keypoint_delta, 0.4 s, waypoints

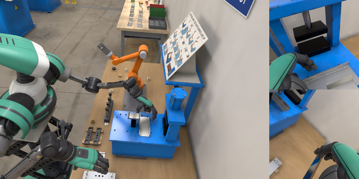R -132 700 349, 1 100 0, 99 -1 14, 96, tips 15 -12 123, 21 106 124, 4 106 125, -13 107 122, -28 104 102. L 109 796 694, -2 90 -44, -100 0 6, 71, tips 15 -5 124, 24 -88 125, 7 -95 126, -10 -41 63, -22 -40 57. Base. Camera 1005, 4 64 76, 100 -6 0

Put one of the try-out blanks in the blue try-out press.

R499500501500500499500501499t500500500i500500500m500500500r500500500 L503420528499500505489500498t500500500i500500500m500507500r500501502l500500502
